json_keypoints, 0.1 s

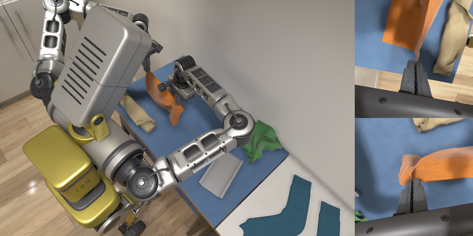R 411 -35 967, 0 0 -100, 12 99 0, 2. L 439 182 967, -3 -21 -98, -99 13 0, 2. Base. Camera -84 -361 1789, 45 28 -85, 67 -73 11
{"right": {"points": [410.6, -35.1, 1086.7, 409.6, -45.8, 966.7, 412.2, -24.2, 966.7]}, "left": {"points": [442.7, 207.1, 1084.2, 428.6, 183.6, 966.9, 450.3, 180.7, 966.9]}, "base": [0.0, 0.0, 0.000]}

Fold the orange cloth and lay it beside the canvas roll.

{"right": {"points": [413.1, -38.0, 1091.7, 412.6, -47.9, 971.7, 415.1, -28.1, 971.7]}, "left": {"points": [444.7, 204.6, 1089.2, 429.0, 181.3, 971.9, 453.9, 178.0, 971.9]}, "base": [0.1, 0.0, 0.000]}
